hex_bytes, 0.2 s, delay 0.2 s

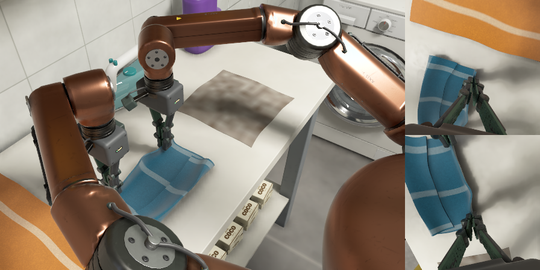R -96 681 696, -1 100 1, -82 -1 58, 3. L -201 679 545, -1 100 0, -82 -1 58, 3. Camera 727, 0 69 73, 100 0 0

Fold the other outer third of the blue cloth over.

8036AD76178D7EB7F6FF67FE6B17627717FB802FFF
